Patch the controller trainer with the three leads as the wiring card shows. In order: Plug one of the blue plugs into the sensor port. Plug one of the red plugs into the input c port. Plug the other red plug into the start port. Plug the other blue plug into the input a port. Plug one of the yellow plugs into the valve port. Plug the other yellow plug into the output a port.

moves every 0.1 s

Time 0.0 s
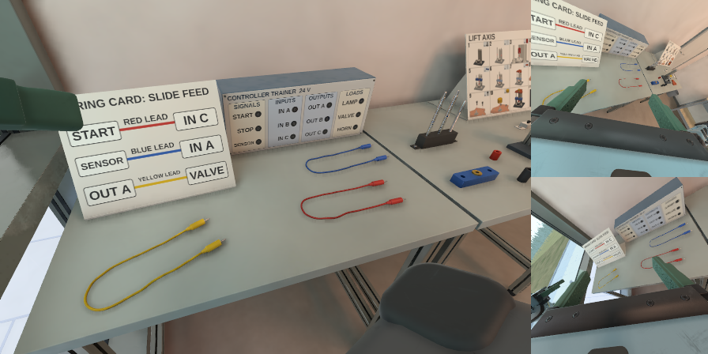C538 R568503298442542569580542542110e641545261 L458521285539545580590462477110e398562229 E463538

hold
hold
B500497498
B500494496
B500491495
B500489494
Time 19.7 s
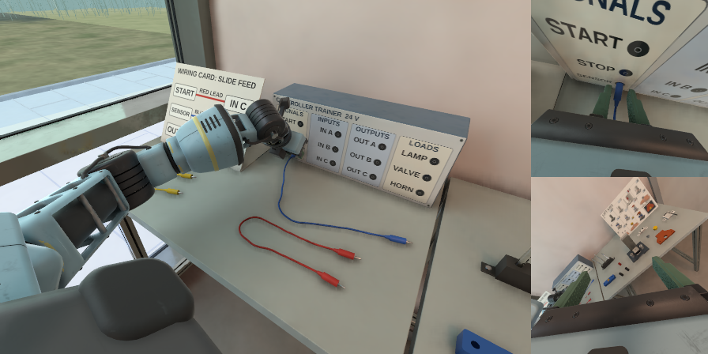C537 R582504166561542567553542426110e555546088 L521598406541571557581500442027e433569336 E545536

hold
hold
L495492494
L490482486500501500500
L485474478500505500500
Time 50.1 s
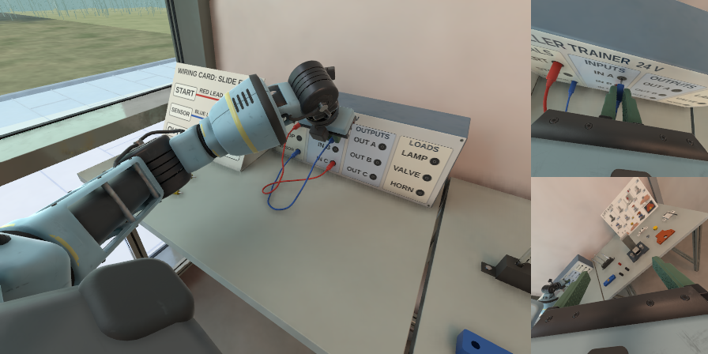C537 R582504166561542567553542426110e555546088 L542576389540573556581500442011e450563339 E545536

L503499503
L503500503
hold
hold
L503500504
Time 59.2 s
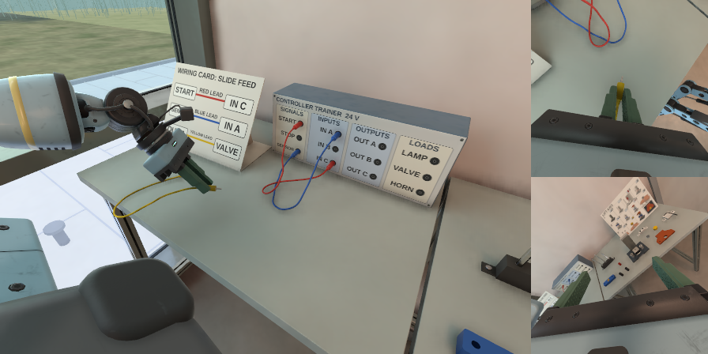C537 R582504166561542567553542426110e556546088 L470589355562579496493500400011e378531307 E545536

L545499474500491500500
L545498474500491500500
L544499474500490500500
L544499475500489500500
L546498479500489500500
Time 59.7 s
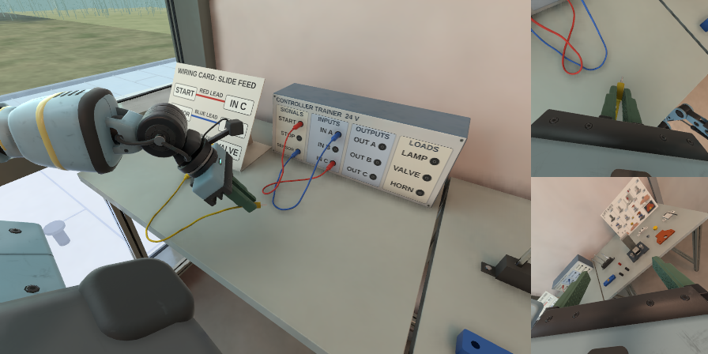C537 R582504166561542567553542426110e556546088 L492588341562579506509500400011e386541318 E545536

L547498484500489499500
L549498486500489499500e552545532
L549497484500489500500e561541529
L547497480500490500500e565534523
L544498475500490500500e567528517
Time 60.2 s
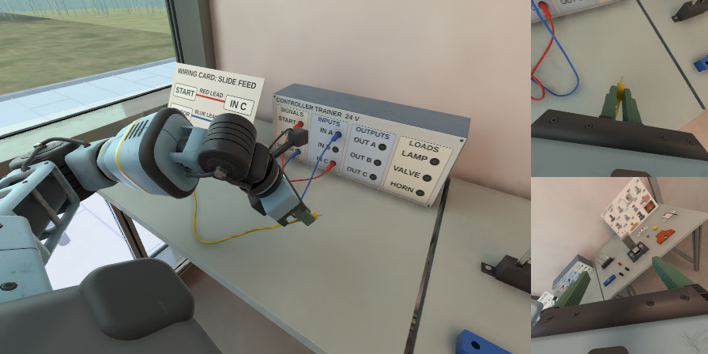C537 R582504166561542567553542426110e556546088 L522587330559578518530500405011e416564334 E545536

L541498470500489500500e571523511
L538498467500489500500e570517505
L538498466500489500500
L539498468500489500500
L542498471500490500500
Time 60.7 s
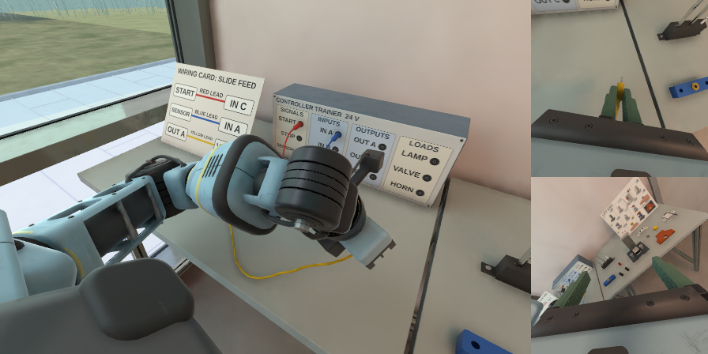C537 R582504166561542567553542426110e556546088 L544586312554578531549500413011e455573335 E545536

L544496474500490500500e563486489
L545491480500490499500e556466491
L543485489500491499500e545459492
L532480511499491500500e526467495
L520477533499491500500e508476500
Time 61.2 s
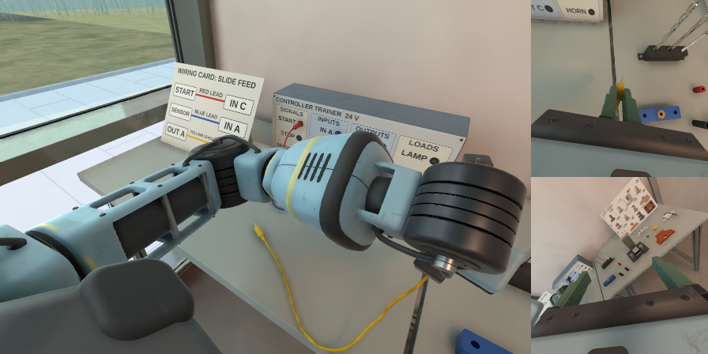C537 R582504166561542567553542426110e556546088 L567579306547578541565501424011e482558330 E545536

L513483546499492499500e497487503
L512493551500492499500
L513504551500492500500
L513512548500493500500
L511520541500494499500
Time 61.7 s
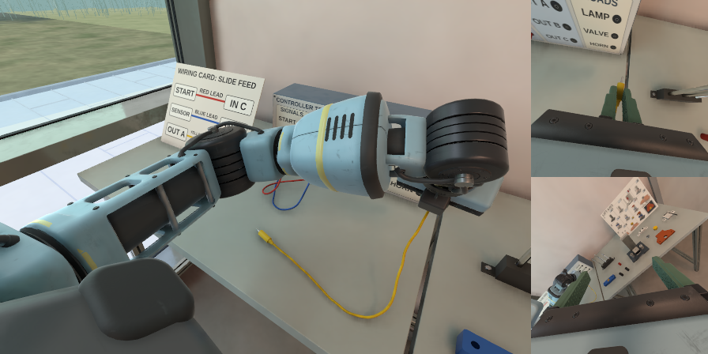C537 R582504166561542567553542426110e556546088 L574577333540579547576500435011e482555331 E545536

L510525534500495499500
L512520529501496500500
L513514525501496500500
L512508520
L510504515
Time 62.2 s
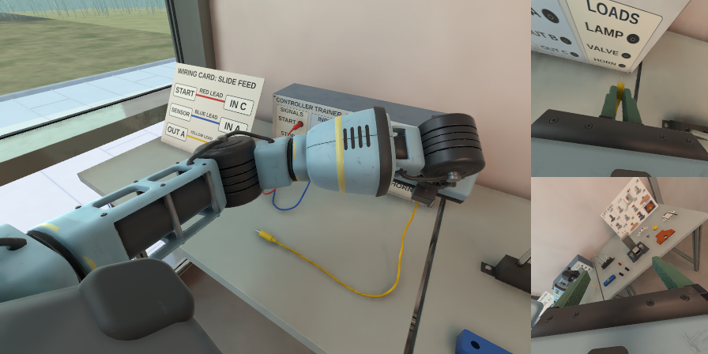C537 R582504166561542567553542426110e556546088 L581586348537578551581500441011e485558329 E545536

L508501510500500500500
L505501507
hold
L501500501
hold
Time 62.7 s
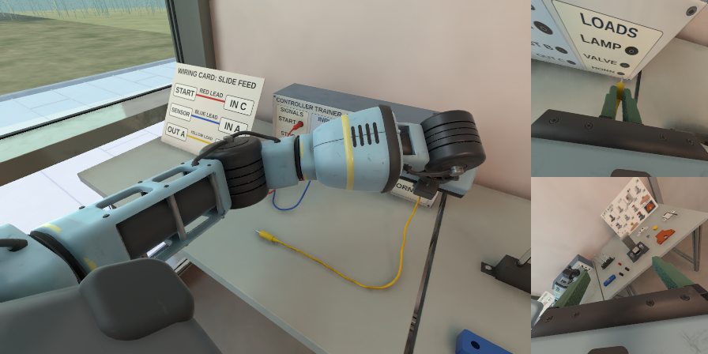C537 R582504166561542567553542426110e556546088 L583587352537578551581500441011e487557328 E545536

hold
hold
L503499503500499499500
L506498507
L506498508
L505499507
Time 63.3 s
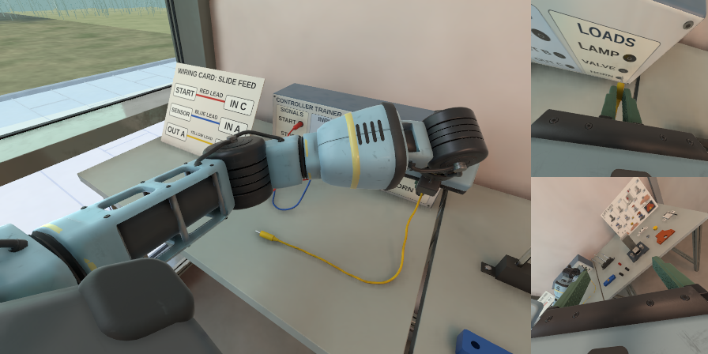C537 R582504166561542567553542426110e556546088 L585586354537578551581500442011e489556327 E545536

L504500506
L504500505
L503500504
L503500503
L503500503
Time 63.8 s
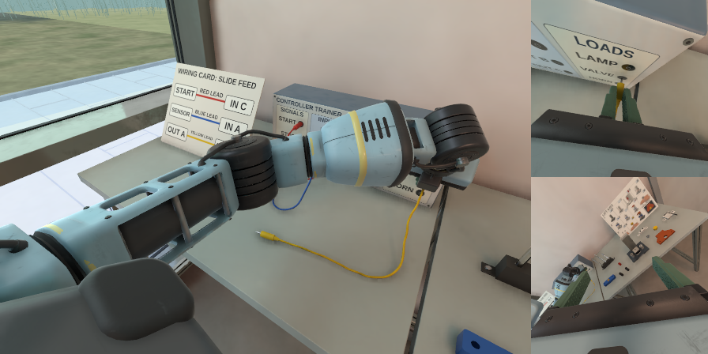C537 R582504166561542567553542426110e556546088 L587586357536578551582500442011e491556326 E545536

hold
L502500502
hold
hold
hold
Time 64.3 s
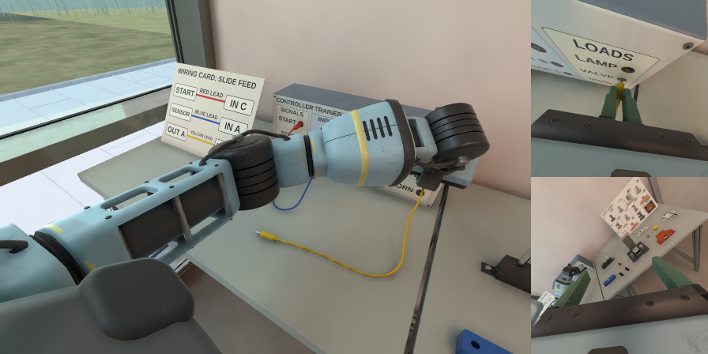C537 R582504166561542567553542426110e556546088 L587586357536578551582500442011e491556326 E545536

L503500502
L505500505
L506500506
L506500507
L506500508
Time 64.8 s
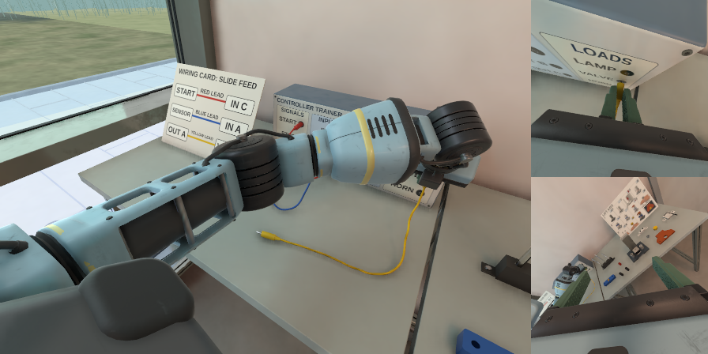C537 R582504166561542567553542426110e556546089 L589586359535579550582500442011e493555325 E545536

L506500508
hold
L504500505
L503500503
L501500501
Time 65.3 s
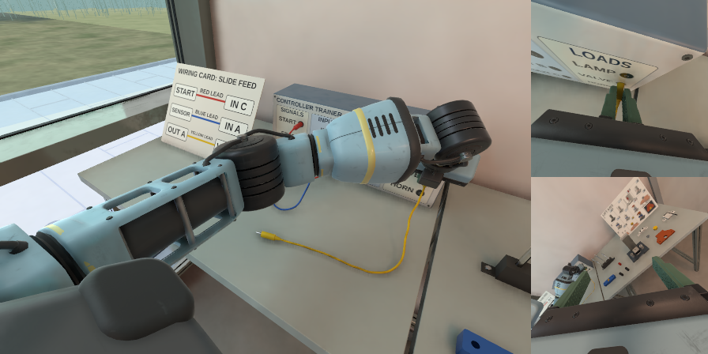C537 R582504166561542567553542426110e556546088 L589586359536579551582500442011e493555325 E545536

L500500499
L500500498
hold
hold
L500500498500501500517
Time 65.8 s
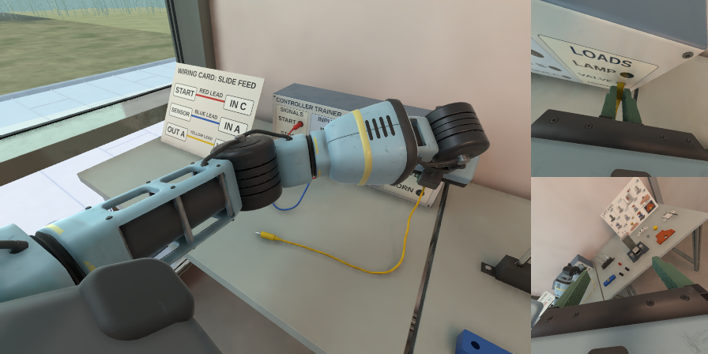C537 R582504166561542567553542426110e556546088 L588586359537578551581500442012e492555325 E545536

hold
L499500499500500500500
hold
hold
hold
L495492493500500500507
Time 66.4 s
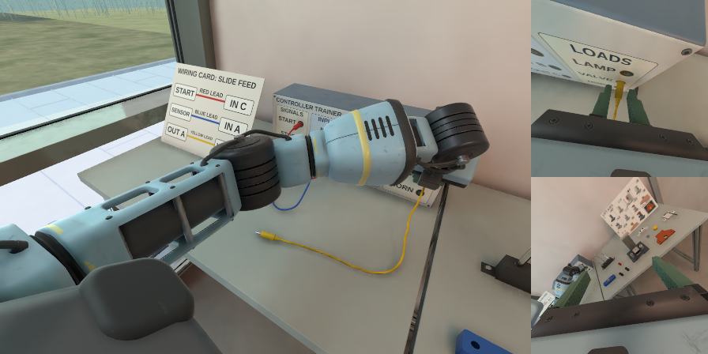C537 R582504166561542567553542426110e556546088 L588586358537578551581500442028e491555325 E545536

L488483485500499500500
L479478476500494500500
L470479470500488500500
L459486472500480501500e490494507
L451493478500474501500e488488508
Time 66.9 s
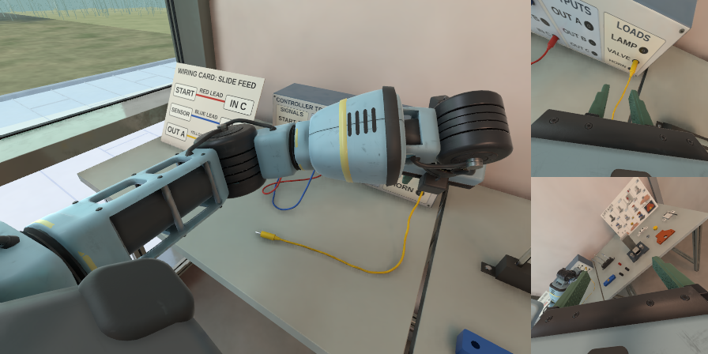C537 R582504166561542567553542426110e556546088 L572576344525577558592500461035e485553329 E545536

L449499483500472501500e488481508
L450501486500471501500e488477507
L452502488500471501500e491476505
L453502489500471501500e490473504
L453503489500471501500e490466502
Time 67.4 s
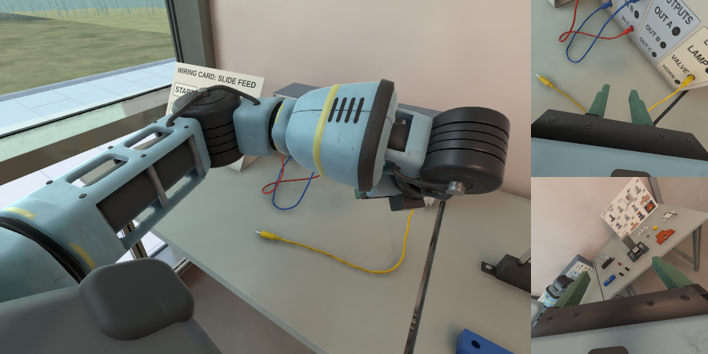C537 R582504166561542567553542426110e556546088 L545577337492577563599499514035e479541333 E545536

Re500500500 L453503490500471501500e489463500
L453504489500472502500e487467500
L453504488499473501500e488473499
L455505489499474501500e484478501
L458509492500477501500e485484501
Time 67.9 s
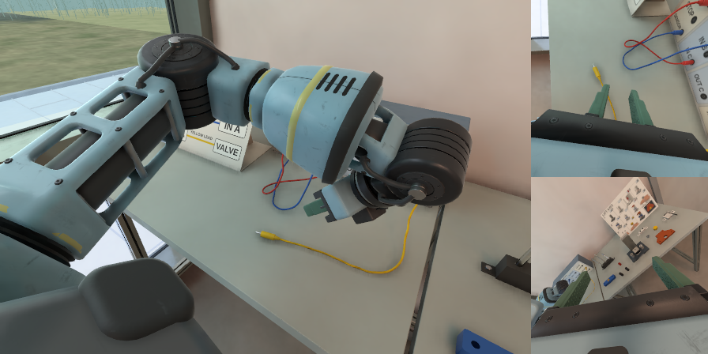C537 R582504166561542567553542426110e556546088 L520580331462577552580500559035e472525333 E545536

L463513495500481501500e485486501
L469516497499484501500e487487500
L479517500499488500500e492489499
L488516502500493500500e497491498
L494511503e500494498
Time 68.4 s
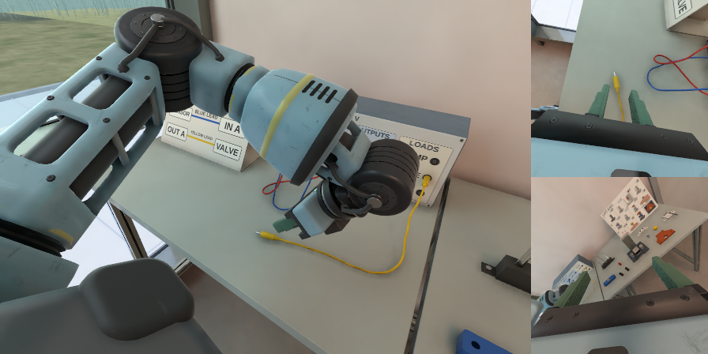C537 R582504166561542567553542426110e556546088 L507588331451577542565500576035e466518333 E545536

L497507502e501496498
L499503501
hold
L500500500
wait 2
L496506503
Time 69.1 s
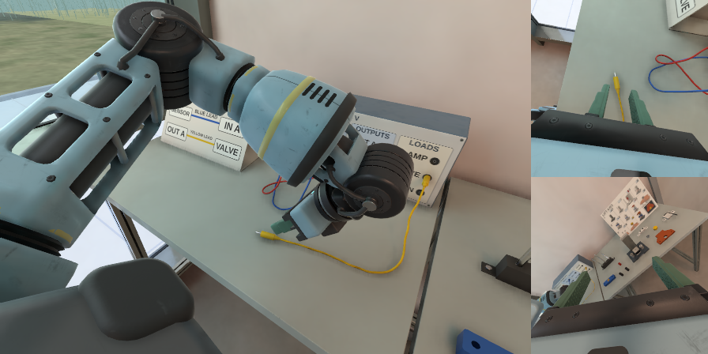C537 R582504166561542567553542426110e556546088 L507589331451577542565500576035e466517332 E545536

L492513506
L489517508
L488519509
L490519507
L492517506
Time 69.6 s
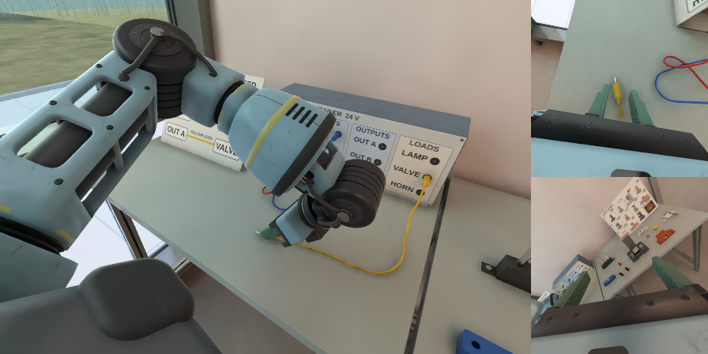C537 R582504166561542567553542426110e556546088 L502598335451577542565500576035e463522335 E545536

L495515504
L497513502
L498509501
L499506501
hold
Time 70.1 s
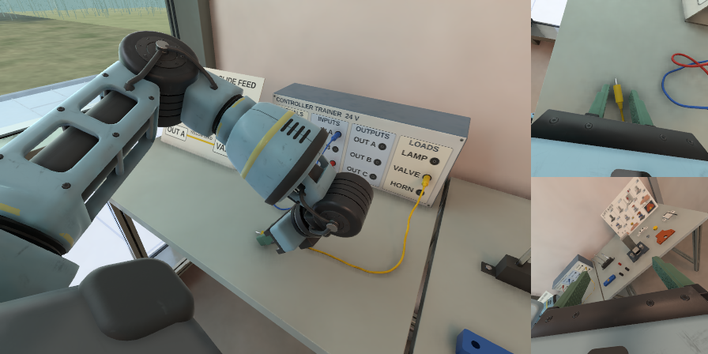C537 R582504166561542567553542426110e556546088 L500604337451576542565500576035e462525336 E545536

hold
hold
L500504501499499500464
hold
L499504500500500500500
hold
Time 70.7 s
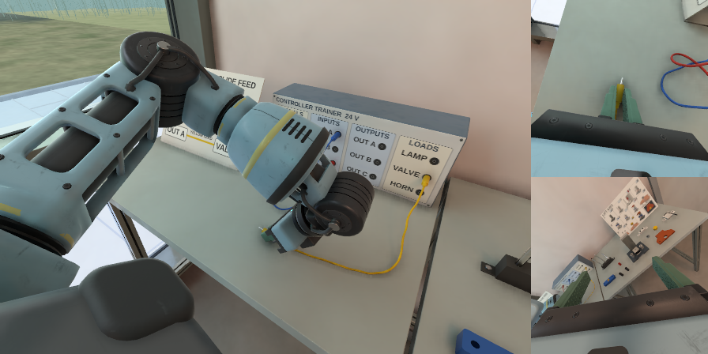C537 R582504166561542567553542426110e556546088 L500604337451576542565500576012e462525336 E545536

hold
L498504500499500500500
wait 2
L498493500499501500500
L499480500499504500500e492486498
L504465503500511500500e489475495
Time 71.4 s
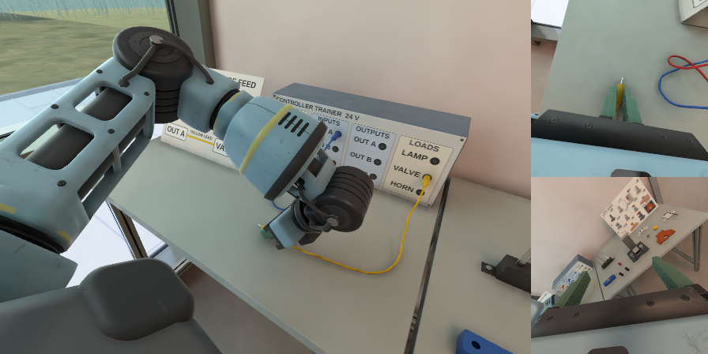C537 R582504166561542567553542426110e556546088 L500602337452577542566500575011e460522336 E545536

L508457505501518500500
L515455508501523500500
L523458511500526500500
L531468514500527500500
L538478517500527500500e500489495
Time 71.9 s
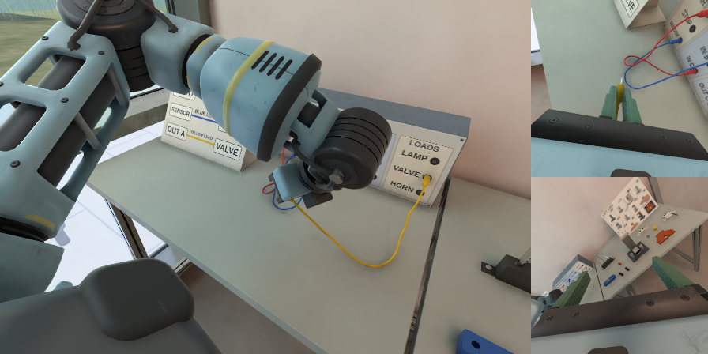C537 R582504166561542567553542426110e556546088 L510578342475577559592500539011e454511333 E545536

L542486518500528500500e501500500
L543492517500528499500e500511505
L543497518500528499500
L544499518501528499500
L545500518501528499500
